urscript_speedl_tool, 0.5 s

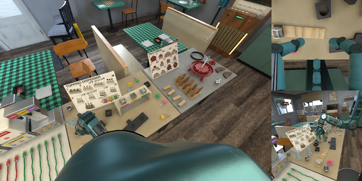R -288 745 185, 11 99 6, 98 -12 14, 62, tips 0 -39 153, 34 20 152, -34 19 152. Base. Head -25 55. Camera 923, 0 82 57, 100 0 0

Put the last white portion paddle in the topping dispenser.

speedl(in_tool([-0.108, -0.161, 0.042, -0.22, 0.07, -0.45]), a=5)
rq_move(148)
set_thumb([0.000, 0.000, 0.000])
set_index([0.000, 0.000, 0.000])
set_middle([0.000, 0.000, 0.000])
set_base([0.000, 0.000, 0.000])
set_head([0.00, 0.00])
